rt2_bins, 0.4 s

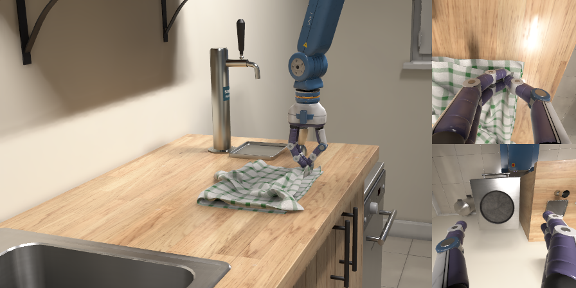R 533 -234 1334, 0 0 -100, 0 100 0, 126, tips 0 -75 146, 12 74 147, -12 74 147. L 471 311 945, 3 -3 -100, -100 -3 -3, 0, tips 0 8 145, 12 -4 147, -12 -4 147. Camera 76 1709 1340, 40 -88 -23, -91 -41 -4

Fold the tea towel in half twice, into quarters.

0 128 128 128 128 128 128 0 128 128 128 128 128 128 128 128 128 117 123 121 120 119 138 255 128 128 128 128 128 128 128 128 128
